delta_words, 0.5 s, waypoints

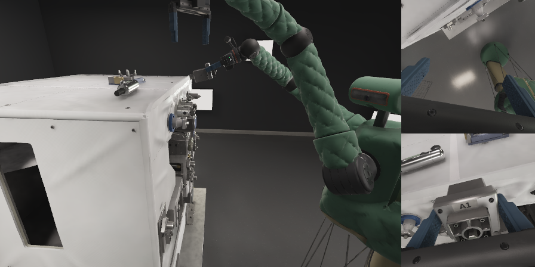R 38 46 1010, -90 43 6, 6 0 100, 78. L -30 -55 675, 0 100 0, 75 0 66, 110. Camera 1827, 1 35 94, 100 -2 0

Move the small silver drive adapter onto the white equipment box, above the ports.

R left 184 down 5 away 41 tipleft 1 close 9 L right 0 tipaway 0
